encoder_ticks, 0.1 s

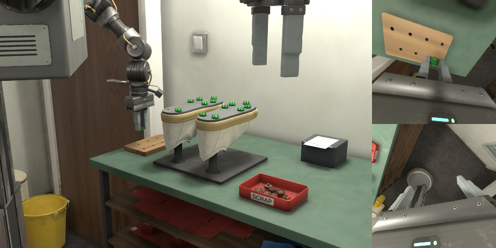R joints -26 141 16 119 -50 29 150, 436 -408 440, 0 0 -100, 0 -100 0, 110. L joints 69 85 -116 110 -46 -16 65, 269 544 95, 0 0 -100, -70 -71 0, 21. Torso joints 910. Camera 245 -949 508, 12 96 -26, 99 -13 -2
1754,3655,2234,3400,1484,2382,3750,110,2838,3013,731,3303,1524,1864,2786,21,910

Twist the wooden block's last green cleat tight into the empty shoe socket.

1754,3656,2235,3400,1485,2382,3750,110,2899,3020,791,3392,1385,1857,2885,0,909
